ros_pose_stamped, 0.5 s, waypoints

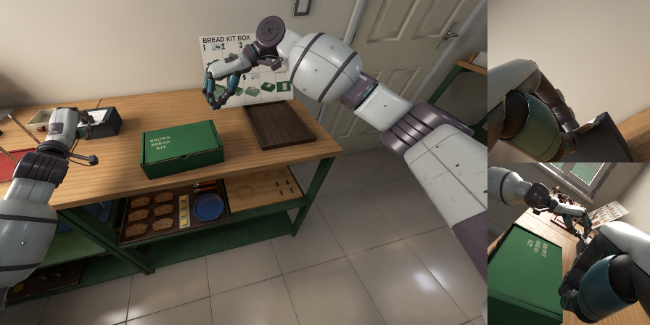R 807 -60 1005, 2 31 -95, 7 95 31, 0, tips 20 54 152, 29 65 154, 6 62 153. L 902 394 934, 82 2 -57, -57 -1 -82, 0, tips 22 -49 152, 30 -67 154, 6 -68 154. Base. Camera 232 -18 1325, 67 -16 -73, -23 -97 0
right_pose: {position: {x: 0.8069, y: -0.0603, z: 1.0047}, orientation: {x: 0.034, y: 0.987, z: 0.156, w: 0.005}}
right_gripper: {position: 0.0000}
right_thumb: {thumb_x: 0.0203, thumb_y: 0.0537, thumb_z: 0.1516}
right_index: {index_x: 0.0286, index_y: 0.0652, index_z: 0.1543}
right_middle: {middle_x: 0.0065, middle_y: 0.0620, middle_z: 0.1526}
left_pose: {position: {x: 0.9017, y: 0.3943, z: 0.9339}, orientation: {x: -0.632, y: 0.619, z: -0.326, w: 0.333}}
left_gripper: {position: 0.0000}
left_thumb: {thumb_x: 0.0216, thumb_y: -0.0486, thumb_z: 0.1518}
left_index: {index_x: 0.0295, index_y: -0.0671, index_z: 0.1542}
left_middle: {middle_x: 0.0063, middle_y: -0.0679, middle_z: 0.1541}
base: {forward: 0.0000, left: 0.0000, turn_left: 0.000}

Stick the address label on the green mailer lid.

right_pose: {position: {x: 0.8072, y: -0.0601, z: 1.0046}, orientation: {x: 0.034, y: 0.987, z: 0.156, w: 0.005}}
right_thumb: {thumb_x: 0.0243, thumb_y: 0.0770, thumb_z: 0.1410}
right_index: {index_x: 0.0285, index_y: 0.0474, index_z: 0.1458}
right_middle: {middle_x: 0.0068, middle_y: 0.0561, middle_z: 0.1492}
left_pose: {position: {x: 0.9020, y: 0.3944, z: 0.9399}, orientation: {x: -0.633, y: 0.620, z: -0.325, w: 0.330}}
left_thumb: {thumb_x: 0.0226, thumb_y: -0.0575, thumb_z: 0.1489}
left_index: {index_x: 0.0291, index_y: -0.0577, index_z: 0.1509}
left_middle: {middle_x: 0.0066, middle_y: -0.0626, middle_z: 0.1520}
base: {forward: -0.0001, left: 0.0001, turn_left: 0.000}
